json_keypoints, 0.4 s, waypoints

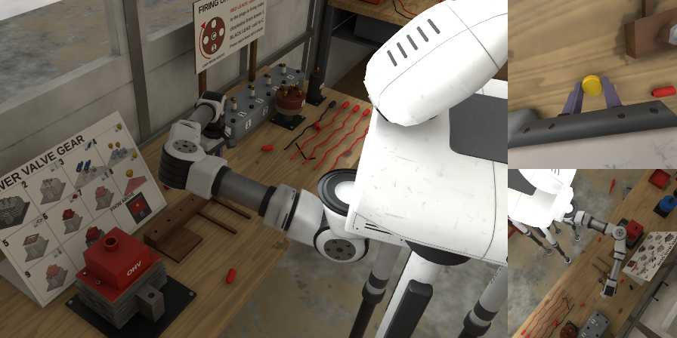R 662 -369 31, 0 0 -100, 32 95 0, 34. Base. Camera 256 667 957, 20 -74 -64, -95 -30 5
{"arm": {"points": [661.5, -369.3, 151.0, 653.0, -394.9, 31.0, 670.6, -343.7, 31.1]}, "base": [0.0, 0.0, 0.000]}

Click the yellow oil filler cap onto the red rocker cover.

{"arm": {"points": [665.9, -314.9, 224.8, 659.5, -336.0, 104.8, 672.4, -293.7, 104.9]}, "base": [-0.1, -0.1, 0.000]}
